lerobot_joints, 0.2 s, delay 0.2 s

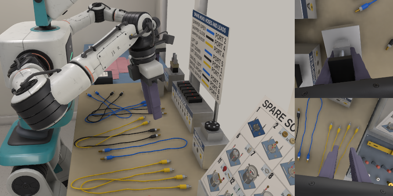R joints 119 75 -90 114 103 -101 27, 407 -347 1102, 19 5 -98, 25 -97 0, 27. L joints 110 51 -115 85 103 -82 -51, 522 341 960, 1 1 -100, -99 -15 -1, 30. Torso joints 367. Base. Camera 270 -1067 1497, 14 89 -43, 99 -15 1
{"right_j1.pos": 118.8, "right_j2.pos": 74.7, "right_j3.pos": -90.4, "right_j4.pos": 113.9, "right_j5.pos": 103.2, "right_j6.pos": -101.4, "right_j7.pos": 26.8, "right_grip.pos": 21, "left_j1.pos": 110.4, "left_j2.pos": 50.7, "left_j3.pos": -115.5, "left_j4.pos": 84.6, "left_j5.pos": 102.8, "left_j6.pos": -81.9, "left_j7.pos": -50.9, "left_grip.pos": 23, "t1.pos": 367.1, "forward.pos": 0.0, "left.pos": 0.0, "turn_left.pos": 0.0}

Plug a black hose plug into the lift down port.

{"right_j1.pos": 118.7, "right_j2.pos": 75.5, "right_j3.pos": -90.5, "right_j4.pos": 114.6, "right_j5.pos": 103.1, "right_j6.pos": -101.1, "right_j7.pos": 26.7, "right_grip.pos": 21, "left_j1.pos": 113.3, "left_j2.pos": 52.2, "left_j3.pos": -116.3, "left_j4.pos": 89.8, "left_j5.pos": 104.1, "left_j6.pos": -82.7, "left_j7.pos": -42.0, "left_grip.pos": 0, "t1.pos": 369.4, "forward.pos": 0.0, "left.pos": -0.1, "turn_left.pos": 0.0}
